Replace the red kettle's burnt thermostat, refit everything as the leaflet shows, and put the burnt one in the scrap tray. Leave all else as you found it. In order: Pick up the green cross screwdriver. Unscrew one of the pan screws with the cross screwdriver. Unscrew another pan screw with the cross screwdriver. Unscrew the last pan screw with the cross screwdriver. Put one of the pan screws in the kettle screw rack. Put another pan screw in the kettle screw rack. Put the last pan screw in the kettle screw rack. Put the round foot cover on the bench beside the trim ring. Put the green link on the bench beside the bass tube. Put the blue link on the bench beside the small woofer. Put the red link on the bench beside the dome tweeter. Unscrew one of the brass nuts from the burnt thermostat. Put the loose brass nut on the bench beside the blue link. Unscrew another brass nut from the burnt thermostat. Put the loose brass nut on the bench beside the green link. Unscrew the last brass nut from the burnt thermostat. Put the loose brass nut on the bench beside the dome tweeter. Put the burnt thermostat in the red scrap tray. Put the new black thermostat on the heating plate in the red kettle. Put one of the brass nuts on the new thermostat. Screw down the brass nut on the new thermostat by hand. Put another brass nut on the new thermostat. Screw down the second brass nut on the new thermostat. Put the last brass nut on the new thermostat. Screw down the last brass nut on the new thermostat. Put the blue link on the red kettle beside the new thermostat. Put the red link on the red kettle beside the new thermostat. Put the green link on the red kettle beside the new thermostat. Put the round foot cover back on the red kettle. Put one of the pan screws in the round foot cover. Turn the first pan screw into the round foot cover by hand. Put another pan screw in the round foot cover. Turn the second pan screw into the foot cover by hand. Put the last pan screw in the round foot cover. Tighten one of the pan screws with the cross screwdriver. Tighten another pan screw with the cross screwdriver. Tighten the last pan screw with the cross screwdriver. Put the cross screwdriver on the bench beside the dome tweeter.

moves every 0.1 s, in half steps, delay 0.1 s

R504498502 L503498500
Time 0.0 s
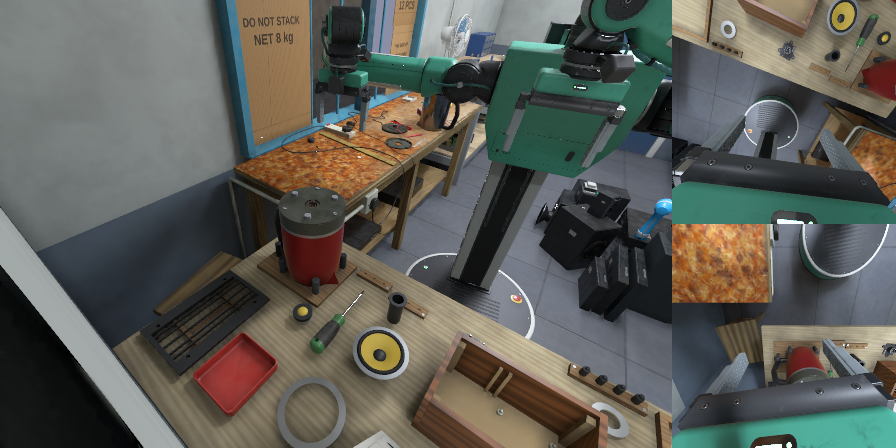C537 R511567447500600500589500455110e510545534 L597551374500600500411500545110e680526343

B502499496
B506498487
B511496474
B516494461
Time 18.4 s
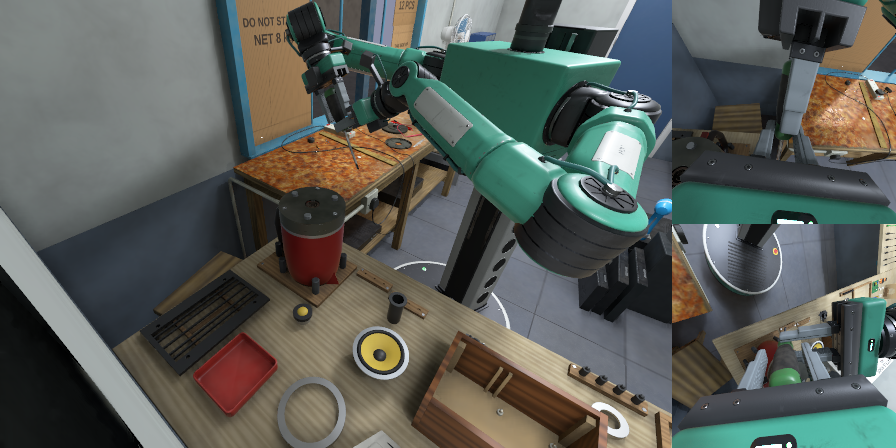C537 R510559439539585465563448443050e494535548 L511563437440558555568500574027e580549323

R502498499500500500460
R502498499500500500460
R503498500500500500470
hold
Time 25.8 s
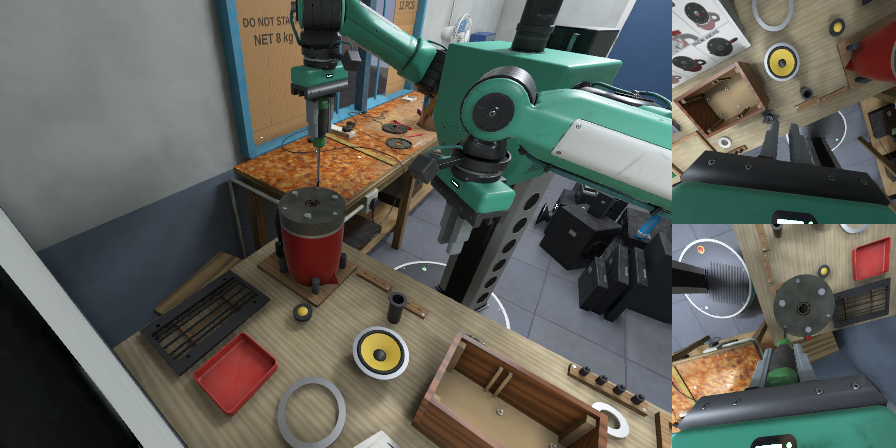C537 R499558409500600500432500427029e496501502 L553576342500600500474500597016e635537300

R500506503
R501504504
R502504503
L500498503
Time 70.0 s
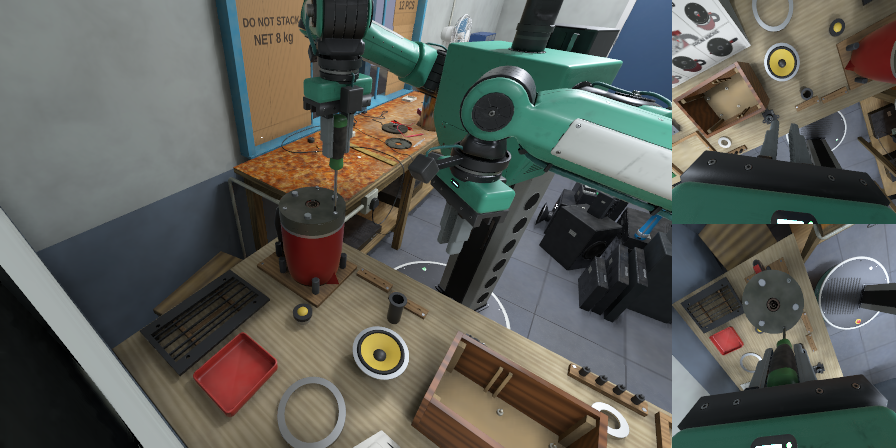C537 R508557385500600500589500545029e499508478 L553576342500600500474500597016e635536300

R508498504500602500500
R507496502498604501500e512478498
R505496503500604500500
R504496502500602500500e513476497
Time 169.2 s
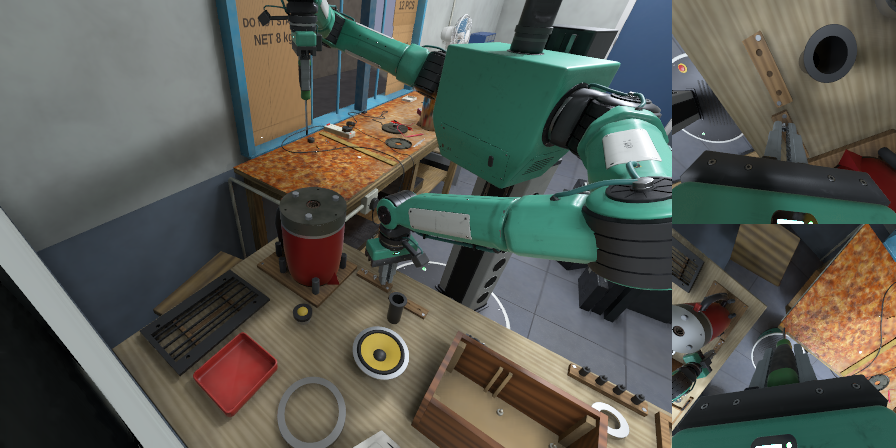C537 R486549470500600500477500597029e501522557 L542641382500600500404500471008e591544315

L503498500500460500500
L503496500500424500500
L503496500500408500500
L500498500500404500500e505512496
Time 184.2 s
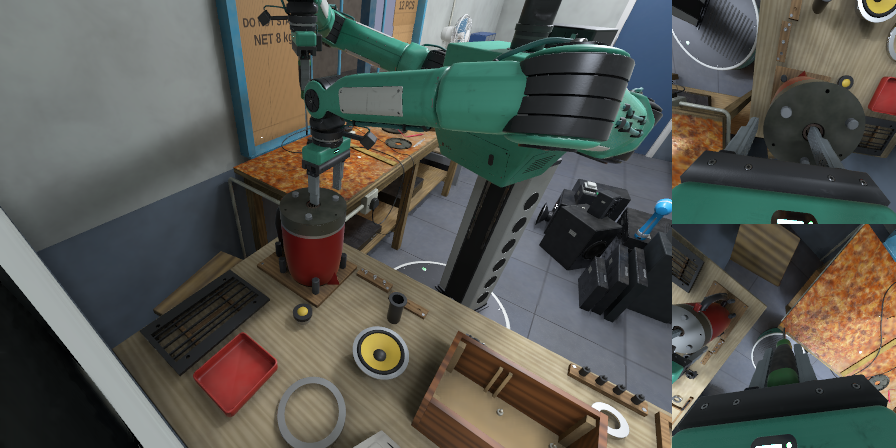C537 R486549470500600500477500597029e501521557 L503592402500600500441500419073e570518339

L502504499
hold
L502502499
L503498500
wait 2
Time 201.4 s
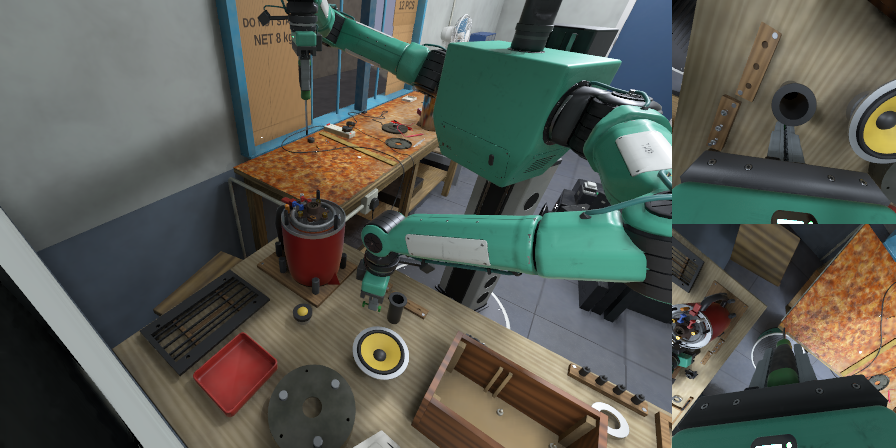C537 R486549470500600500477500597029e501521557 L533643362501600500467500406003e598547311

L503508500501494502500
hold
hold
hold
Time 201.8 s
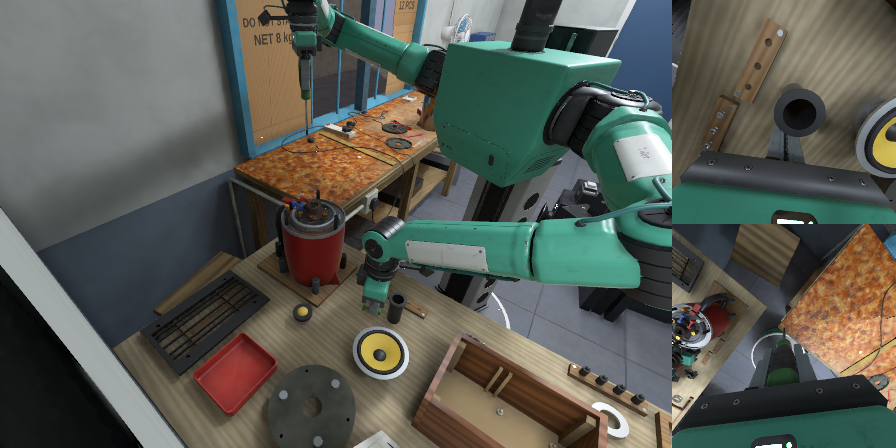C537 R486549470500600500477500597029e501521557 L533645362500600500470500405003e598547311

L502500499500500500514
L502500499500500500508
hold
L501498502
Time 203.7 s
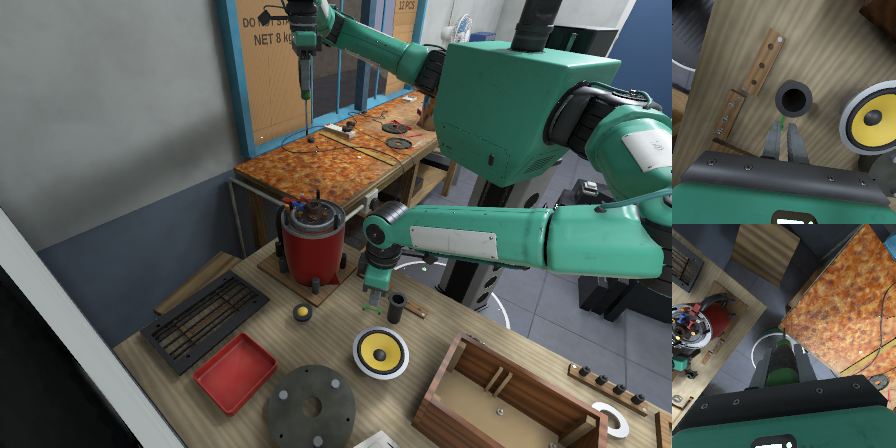C537 R486549470500600500477500597029e501521557 L532631362500600500470500405011e601539309

L490388510500510500500
L486388511499510498497
L487392513499510498500
L483394514500510500500e491452515
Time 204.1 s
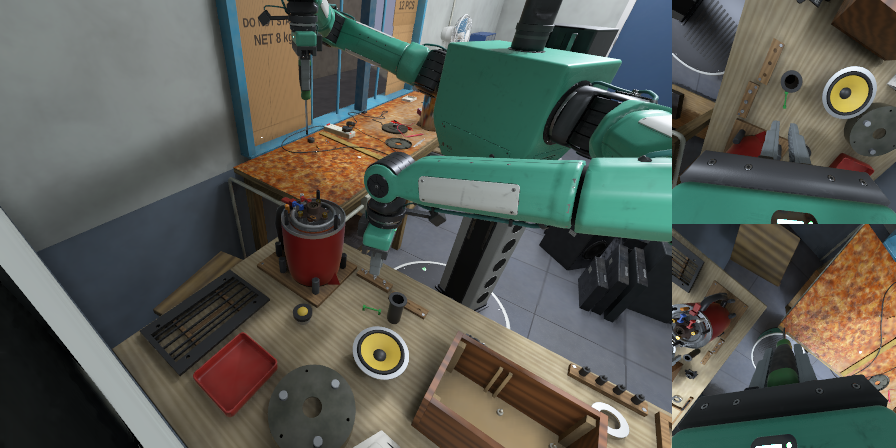C537 R486549470500600500477500597029e501521557 L530607365500600500463500407013e602528311

L469402522500510500500e477452523
L452416533500510500500e455462533
L435446550500510500500e432474547
L422476562500510500505
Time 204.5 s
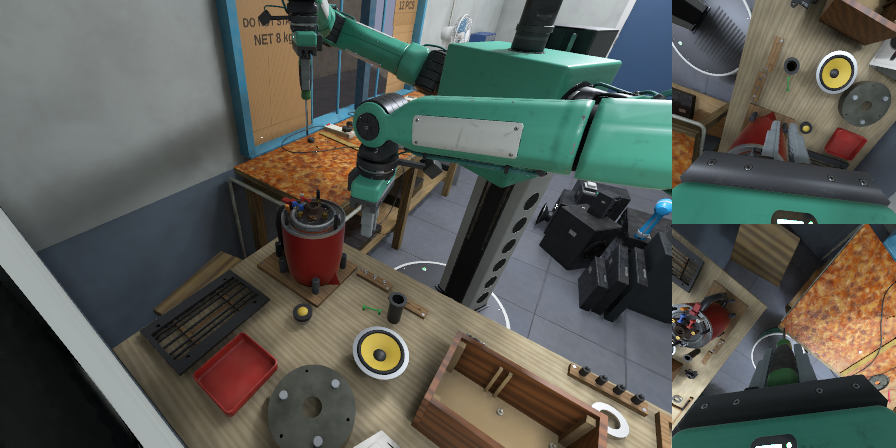C537 R486549470500600501477499597029e501521557 L521587370500600500456500410013e593519318

L416494567500510500500
L416500565500510500497
L415500560501510502500
L417502559500508503500
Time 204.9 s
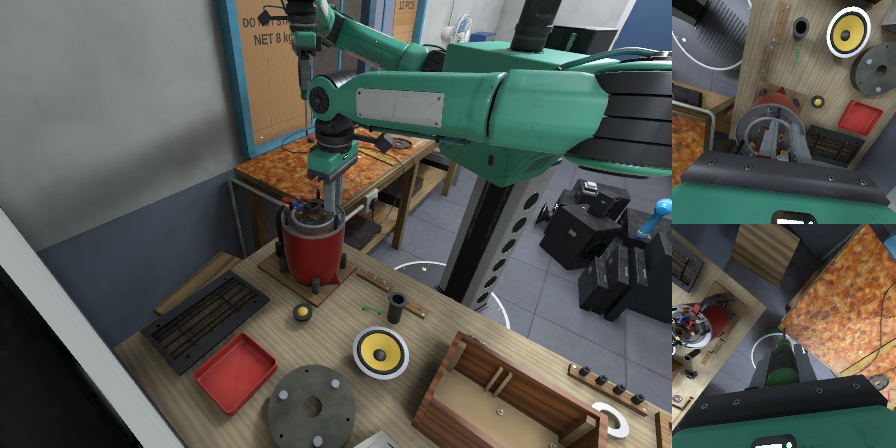C537 R485550470500600500477500597029e501521557 L502586385501600500449501414015e575520332

L429508552500508503500
L443516541500510503500
L469522519501510502500
L493524503501510502500
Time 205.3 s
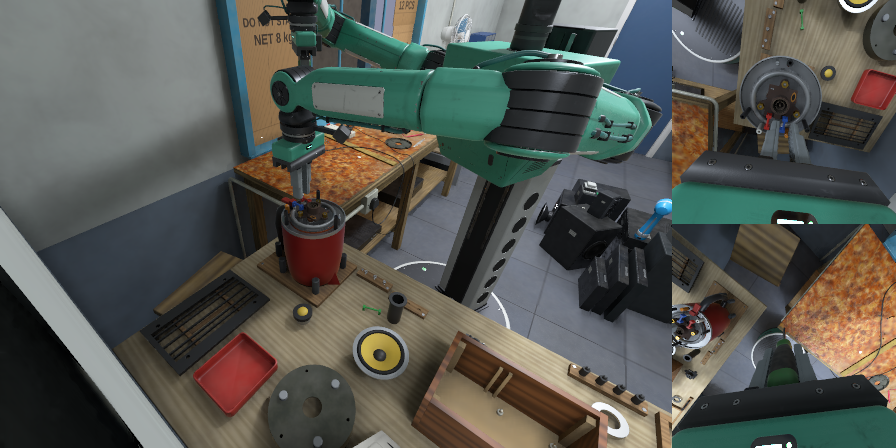C537 R485550470500600500477500597029e501521557 L487588396501600500443500418015e564524344

L503516498
hold
hold
hold
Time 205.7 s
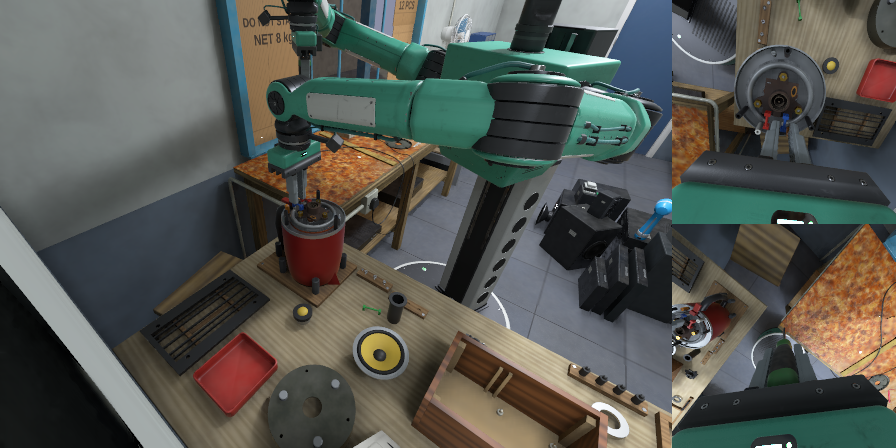C537 R486549470500600500477500597029e501521557 L487591396500600501440501420015e564525343

L502498499
hold
hold
hold
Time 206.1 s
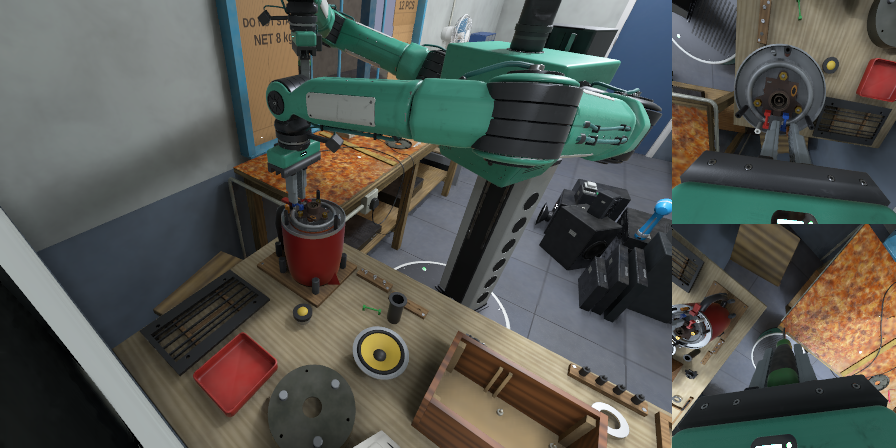C537 R486549470500600500477500597029e501521557 L487591396500600501440501420015e564525343

hold
L506506498
L506516495
L505516496
L503512498
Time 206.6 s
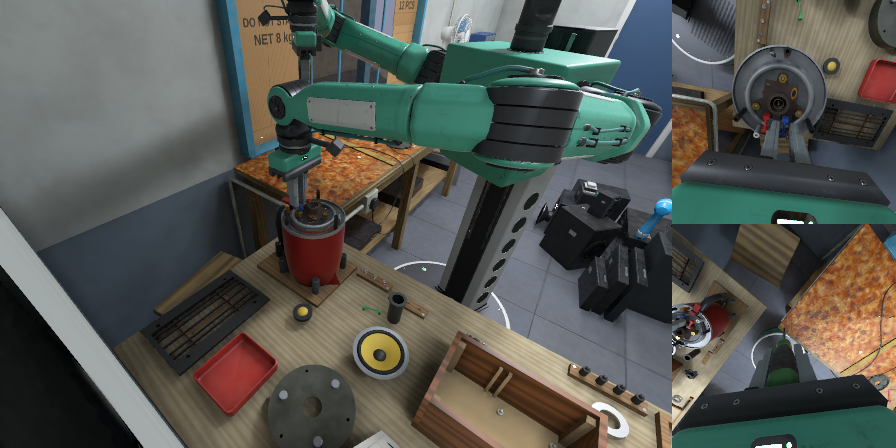C537 R486549470500600500477500597029e501521557 L487594395500600501440501420015e564527343

L502506499498500501500
hold
L504498499500500500500
L504498499500500500486
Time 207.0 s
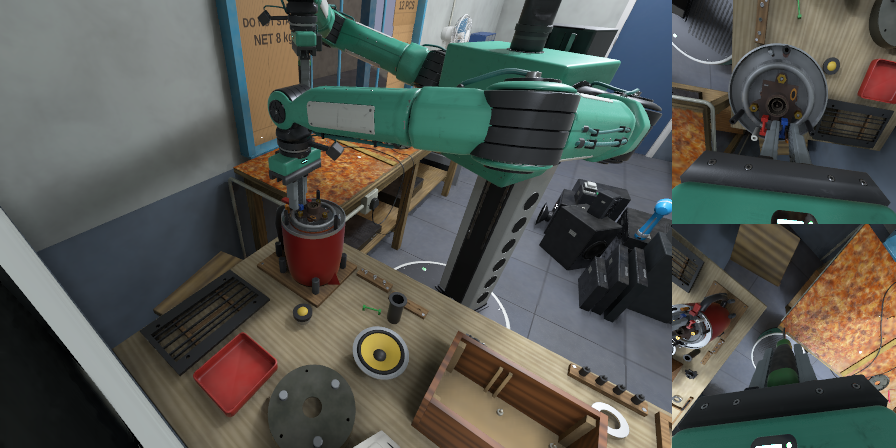C537 R486549470500600500477500597029e501521557 L487595395500600500440500420015e564527343

hold
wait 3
L502494499
L503490498
L503486498
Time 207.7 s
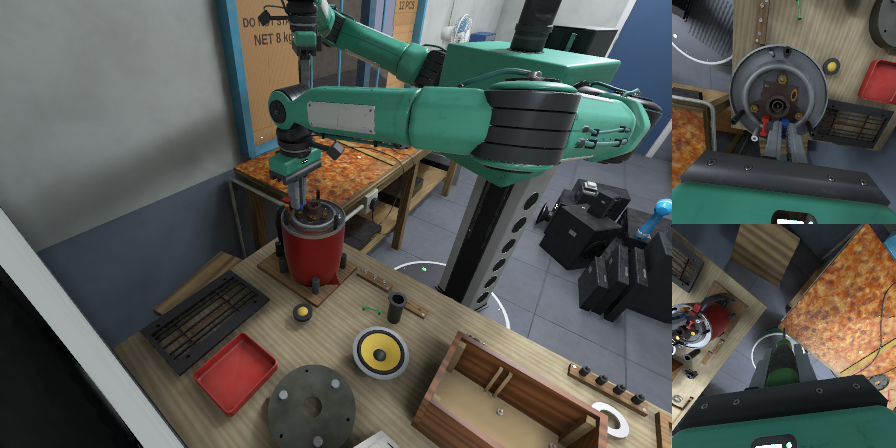C537 R486550470500600500477500597029e501521557 L487595395500600500440500420009e564527343

L504488499
L503486500
L501482502
L501478502e496490508
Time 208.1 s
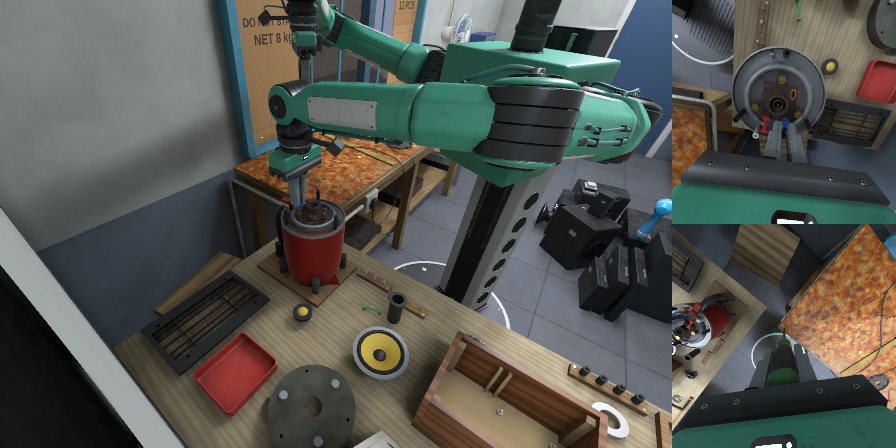C537 R486549470500600500477500597029e501521557 L487592395500600500440500420009e564525343

L504480502e498488507
L504488502
hold
L503498498
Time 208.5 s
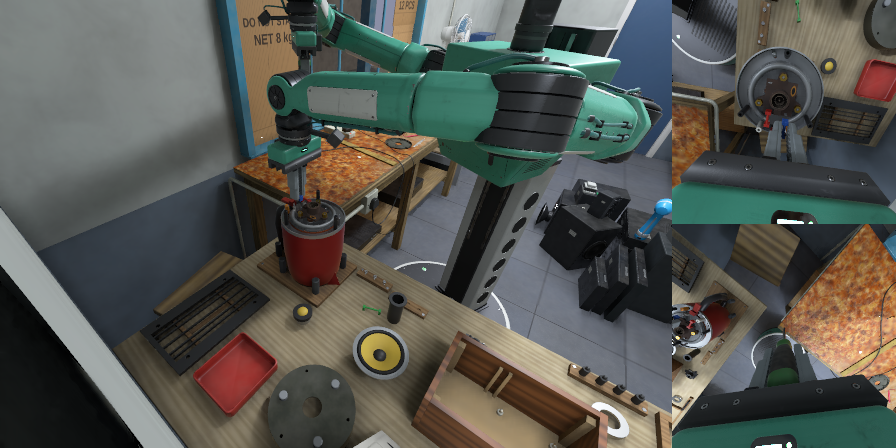C537 R486549470500600500477500597029e501521557 L487589396500600500440500420009e564523344

hold
hold
hold
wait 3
L512484486
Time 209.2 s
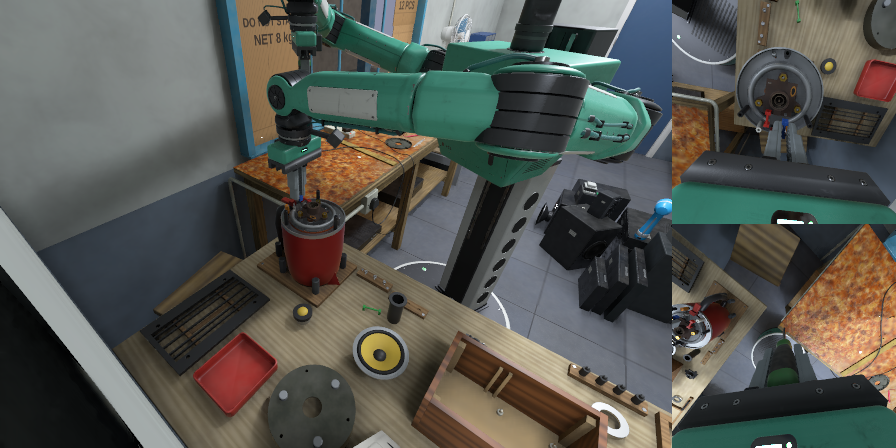C537 R486549470500600500477500597029e501521557 L487589395500600500440500420009e564523344

L523474468
L539480446
L551492426
L559498417
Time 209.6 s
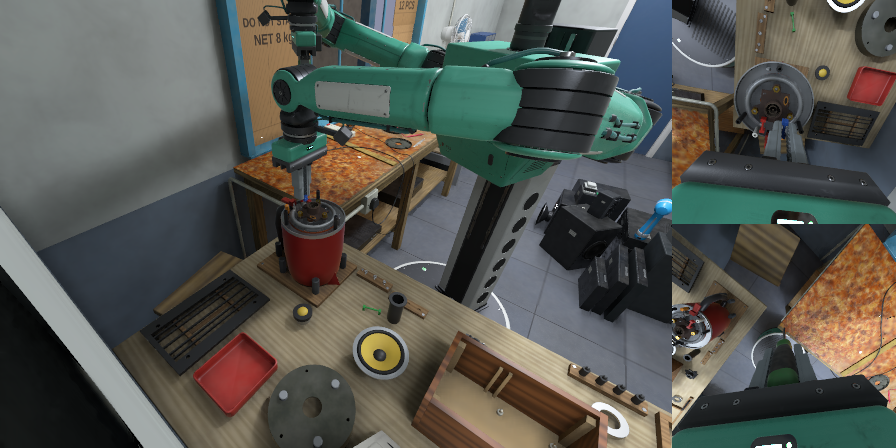C537 R486549470500600500477500597029e501521557 L493585387500600500440499420009e573521334

L559502417
L562502417e563502444
L565504418e570498447
L560516421e565514450
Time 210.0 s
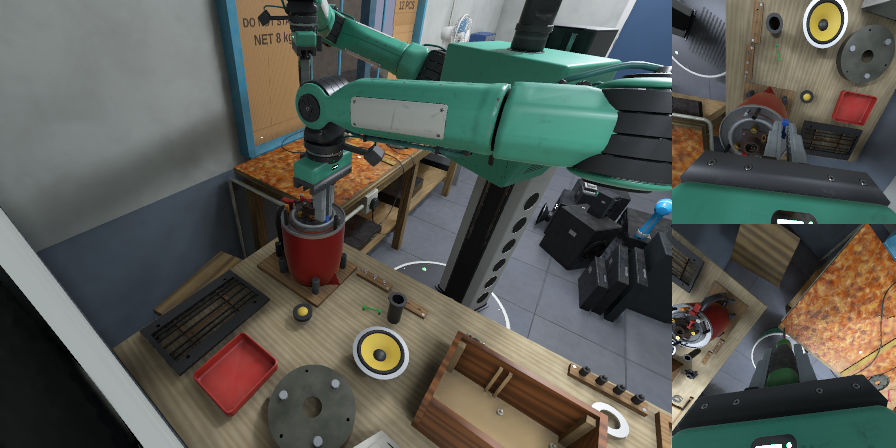C537 R486549470500600500477500597029e501521557 L506586368500600500440500420009e588521320

L554538424e557526457
L542562443
L531578462
L522588473
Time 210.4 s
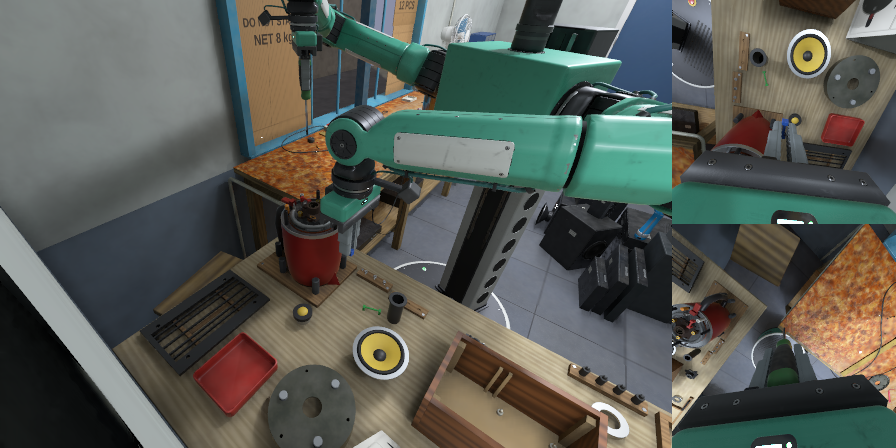C537 R486549470500600500477500597029e501521557 L516596354500600500440500420009e599528312

L514592476500502500500
L511596476
L511596476e499544496
L508598478e494542499
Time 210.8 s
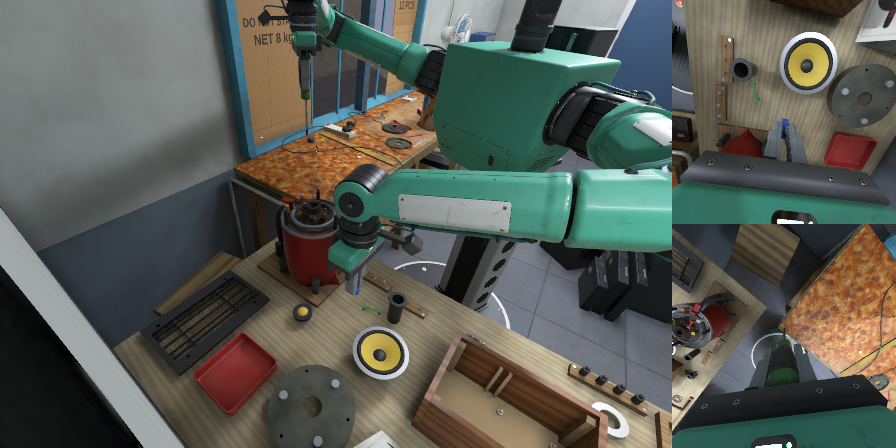C537 R486549470500600500477500597029e501521557 L519618348501600500439500420009e600538310

L504594486
L505580496
L507562502
L507546502
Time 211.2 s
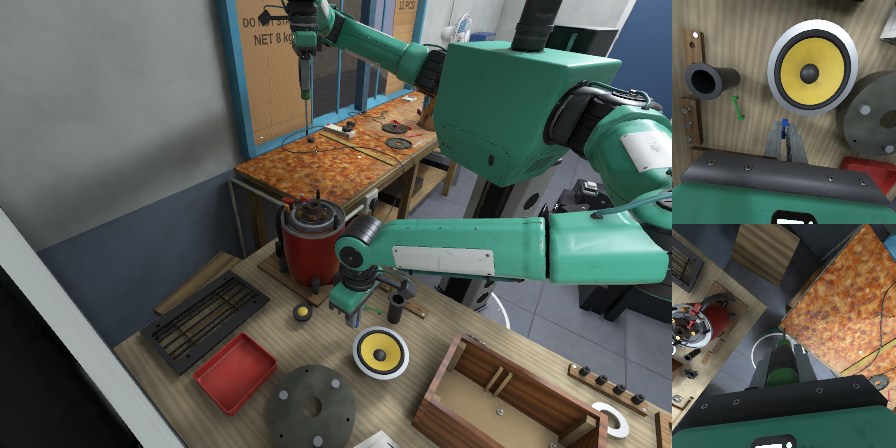C537 R486549470500600500477500597029e501521557 L519637346500600500439500420009e598547311

L503532500
L503522500
L501516502
L501508502
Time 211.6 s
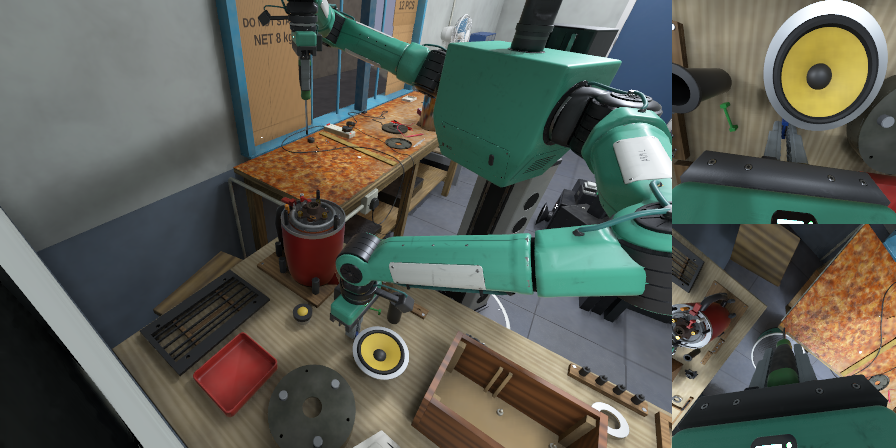C537 R486549470500600500477500597029e501521557 L520644346500600500440500420009e597550311

hold
hold
L503498500500500500514
L503498500500500500509
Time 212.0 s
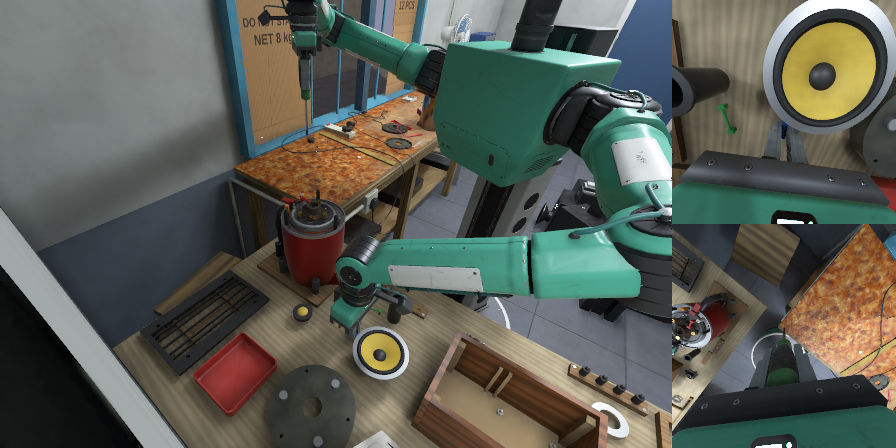C537 R486549470500600500477500597029e501521557 L520645346500600500439500420010e597550311

hold
hold
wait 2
L503486500
L501470502
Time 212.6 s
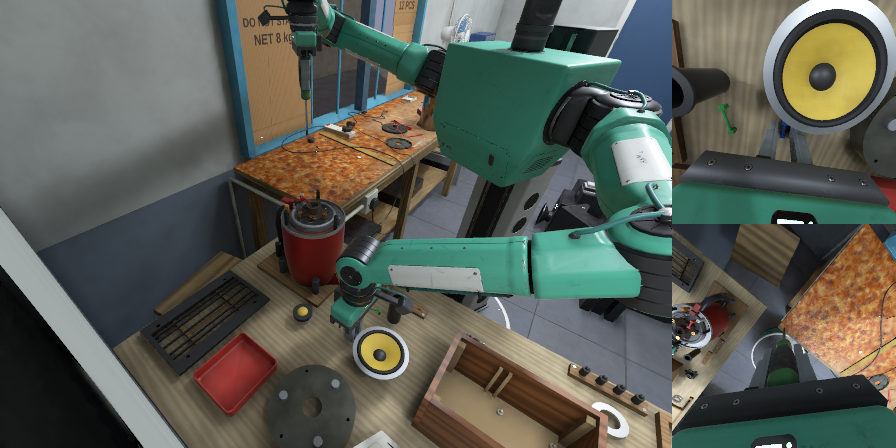C537 R486549470500600500477500597029e501521557 L520645346500600500439500420018e597550311

L501448502
Re499500498 L501430502e505462496
L498412507
L497402512500500500503
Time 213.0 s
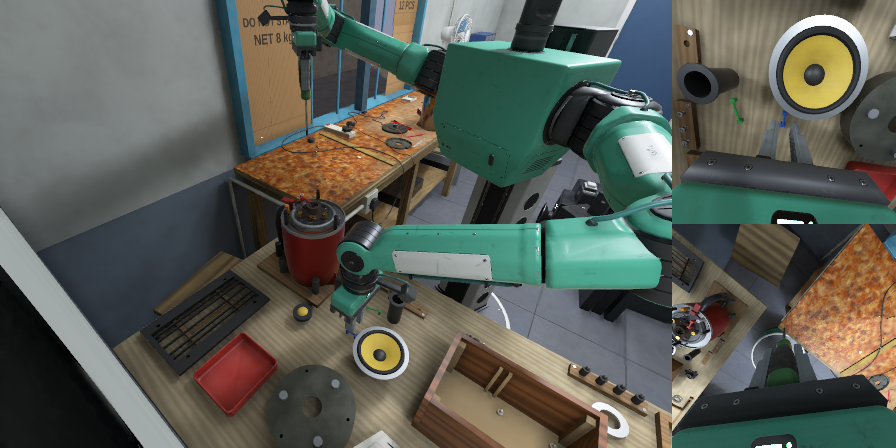C537 R486549470500600500477500597029e501521557 L520632347500600500440500420018e599542310

L491396517
L488398520500500500496
L487402523
L488406527e484454515
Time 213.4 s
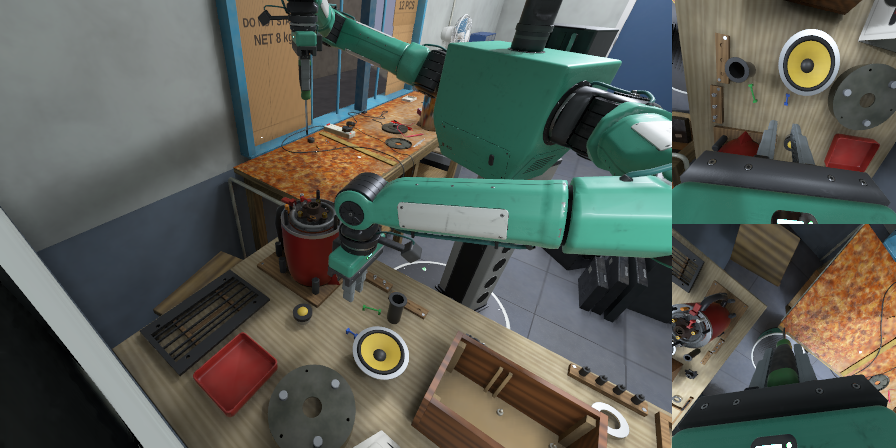C537 R486549470500600500477500597029e501521557 L517610350500600500440500420017e599532311

L489408532e484450518
L486408537
L477426554
L465450572
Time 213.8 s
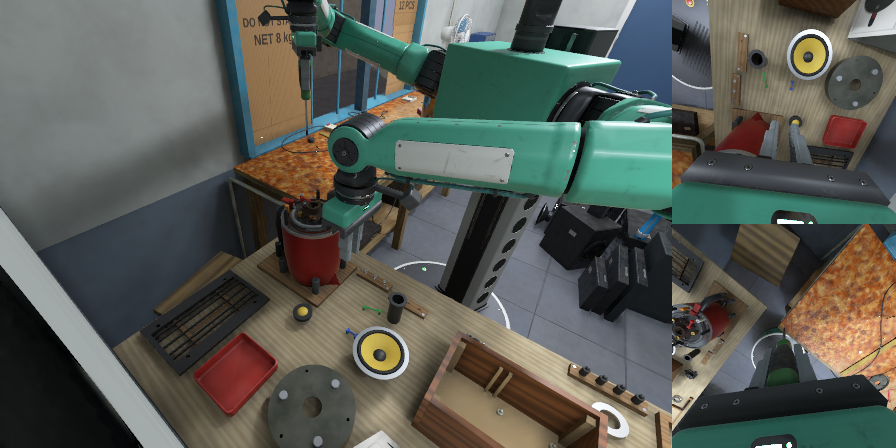C537 R486549470500600500477500597029e501521557 L514590358500600500440500420017e594522316

L457476581500500500503
L455492585
L455498587500500500496
L454496590
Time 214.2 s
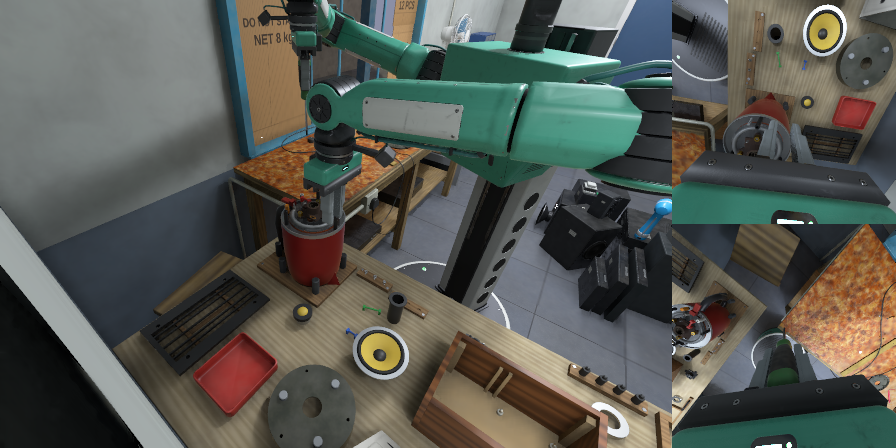C537 R485550470500600500477500597029e501521557 L504586376500600500440500420019e580521327

L457496588e436498564
L462500581e443498563
L471506569501498502500
L480514552
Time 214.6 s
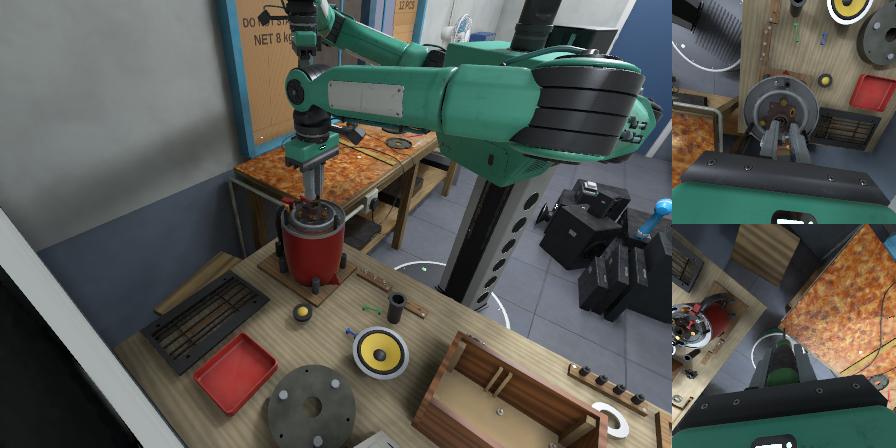C537 R486550470500600500477500597029e501521557 L495586395500600500440500420016e568521340

L490520529
L499522511
L503512500
hold
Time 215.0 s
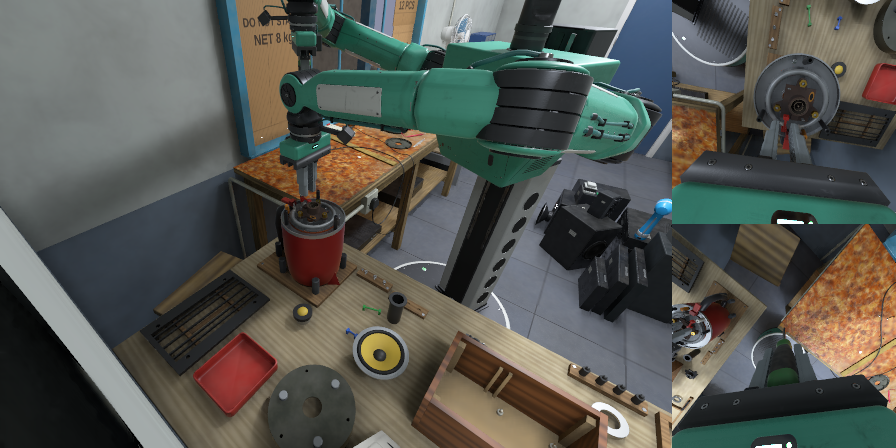C537 R486549470500600500477500597029e501521557 L492590401500600500440500420016e565523343

hold
hold
hold
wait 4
L500510500
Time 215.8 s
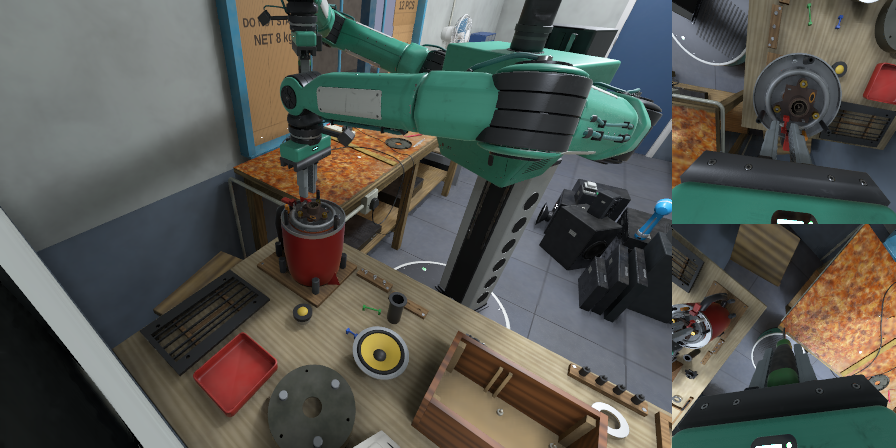C537 R486549470500600500477500597029e501521557 L492590401500600500440500420016e565523343

L497520500
L499520498
L502514499
hold
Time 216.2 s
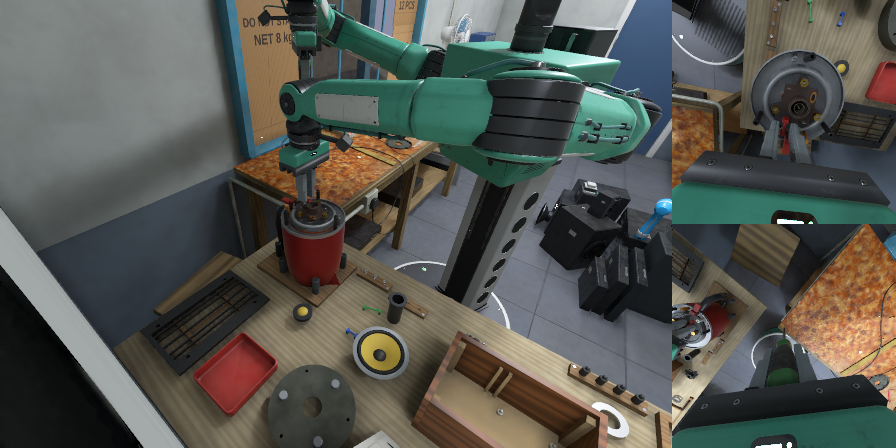C537 R485550470500600500477500597029e501521557 L491594401500600500440500420016e564525343

hold
L502498499500500500484
L502498499
hold
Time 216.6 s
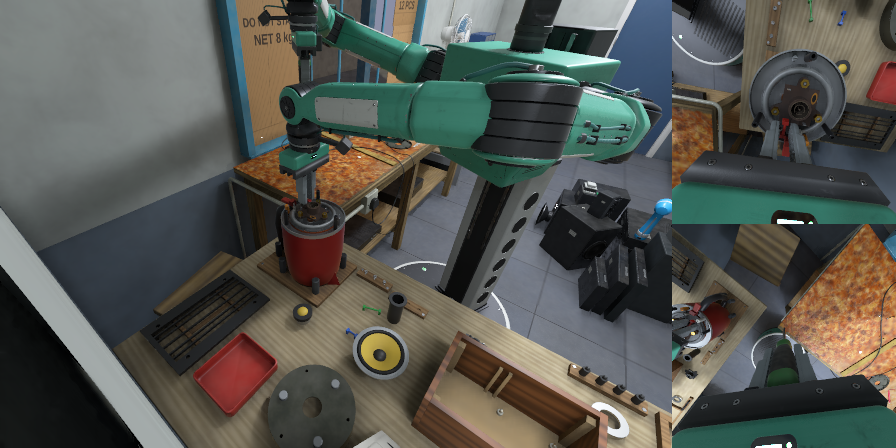C537 R486549470500600500477500597029e501521557 L491595401500600500440500420009e564525344

hold
hold
L503494500
L502490499
L502488499
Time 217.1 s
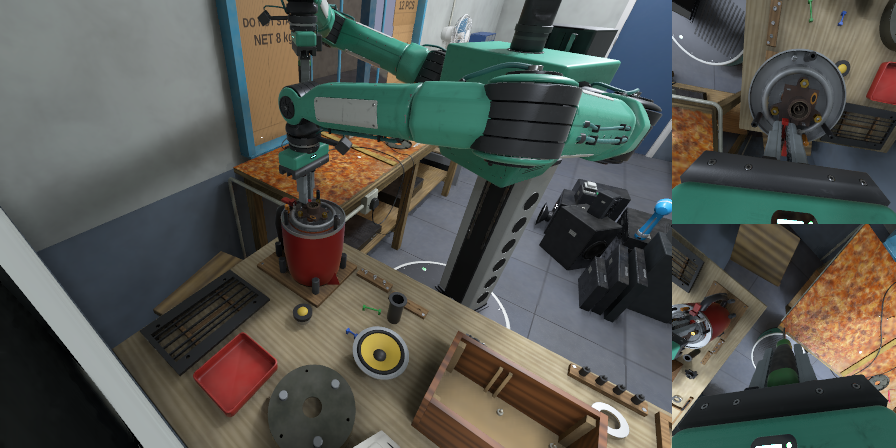C537 R485550470500600500477500597029e501521557 L491594401500600500440500420009e564525344

L503488500
L503486500
L502482499
L502480499
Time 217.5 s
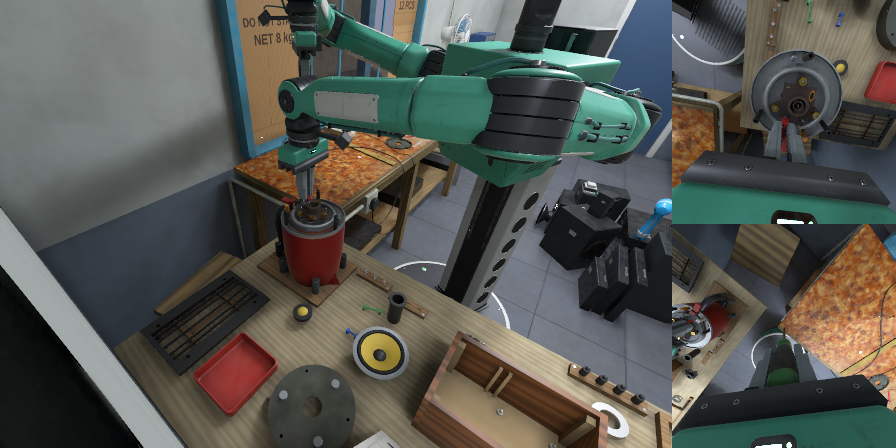C537 R486549470500600500477500597029e501521557 L491591401500600500440500420009e564524344

L503480500
L503488500
hold
hold
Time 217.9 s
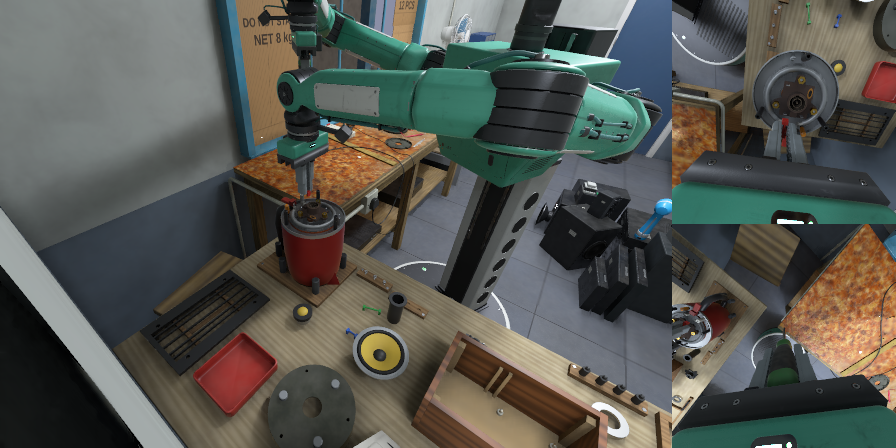C537 R486549470500600500477500597029e501521557 L491589401500600500440500420009e564523344

L503486482
L506474462
L505480432
L504494409
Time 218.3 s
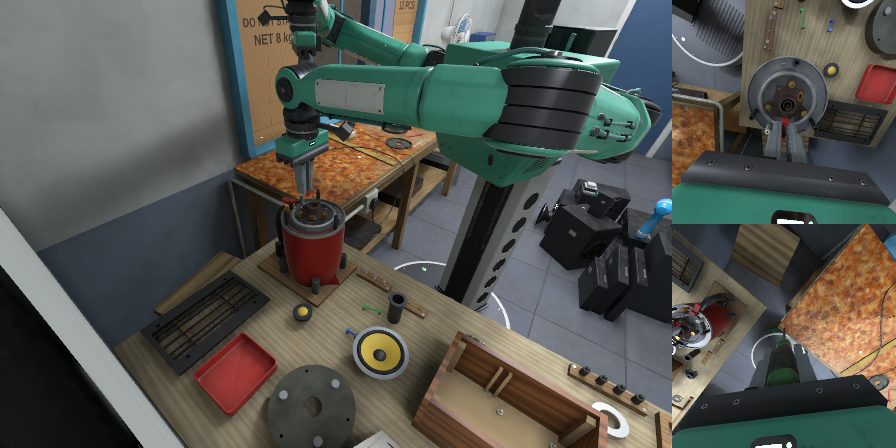C537 R486549470500600500477500597029e501521557 L491585393500600500440500420009e568522340

L503500395
L503498392e534506460
L505498394e533506464
L507500397e531506468
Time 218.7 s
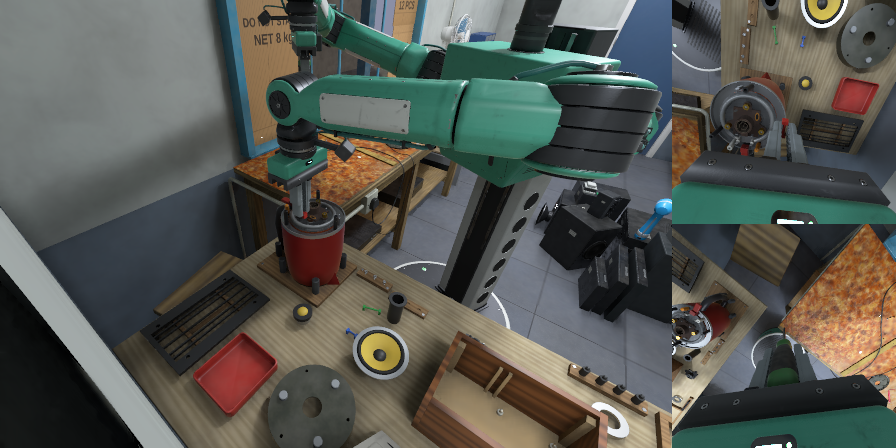C537 R486549470500600500477500597029e501521557 L491585370500600500440500420009e576523330

L508514401
L506530408
L504560428
L501582450498502501500
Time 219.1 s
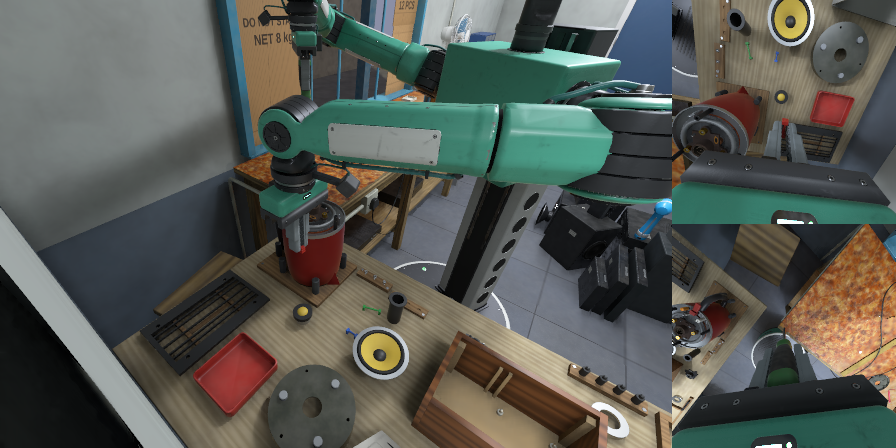C537 R486549470500600500477500597029e501521557 L492593351500600501440501420009e581528324

L501594463
L502596470
L502596473
L503596475500500500500
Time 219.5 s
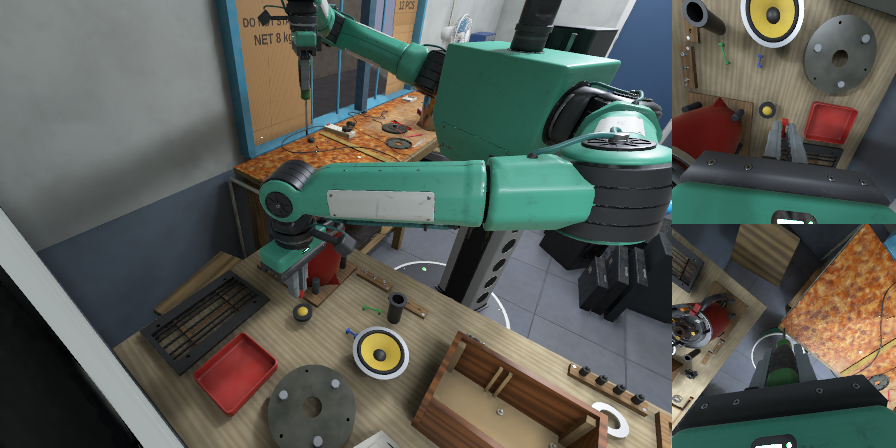C537 R486549470500600500477500597029e501521557 L492614343500600500440500420009e581539322

L505594481
L506592485
L505582491e490542510
L503568495
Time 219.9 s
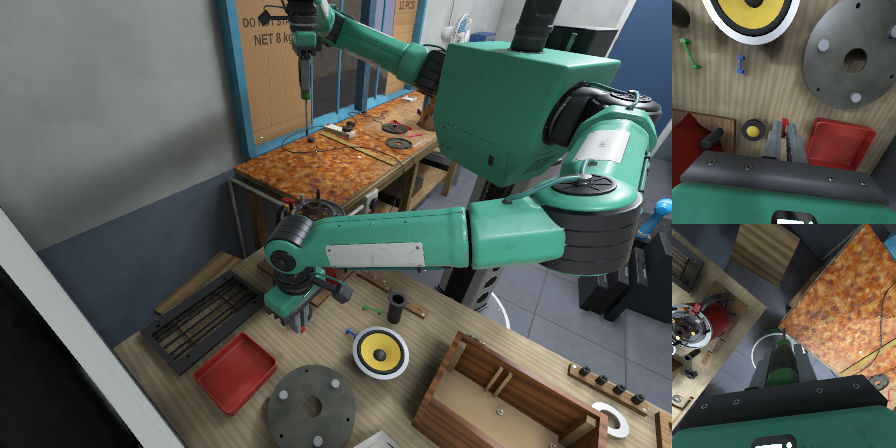C537 R486549470500600500477500597029e501521557 L492635340501600500440500420009e579550324

L503548498
L504534499
L506524501
L504516502
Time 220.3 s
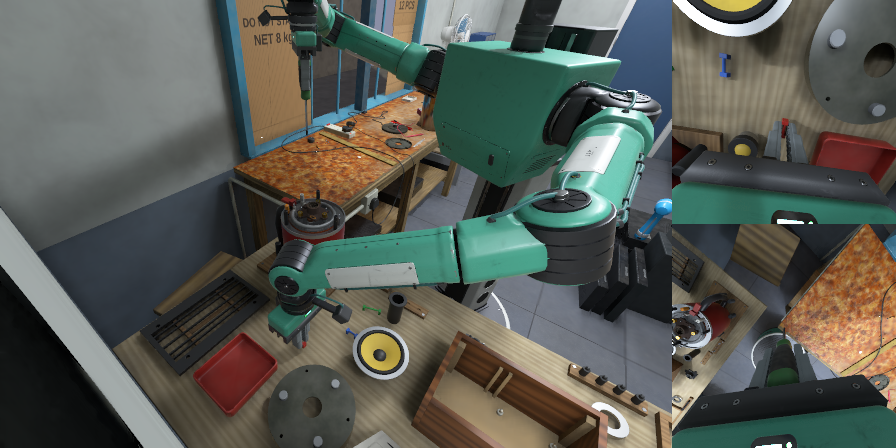C537 R486549470500600500477500597029e501521557 L492644339500600500440500420009e578555325

L503508500
L503502500
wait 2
L503498500500502500514
L503498500500502500509
